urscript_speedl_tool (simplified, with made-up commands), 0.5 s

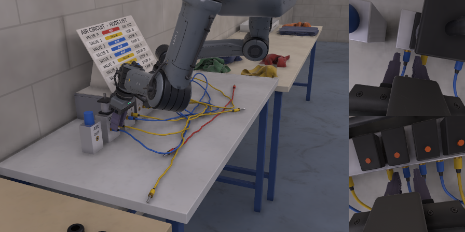R -110 551 1528, -31 94 14, 42 0 91, 27. L -227 553 1273, -31 94 15, 42 0 91, 27. Base. Camera 625, -1 38 92, 100 3 0

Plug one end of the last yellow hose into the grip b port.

right: speedl(in_tool([-0.063, 0.041, -0.088, -0.20, 0.01, 0.57]), a=5)
right: rq_move(183)
left: speedl(in_tool([-0.131, -0.033, -0.132, 0.00, 0.00, 0.00]), a=5)
left: rq_move(183)
set_base([0.000, 0.000, 0.000])
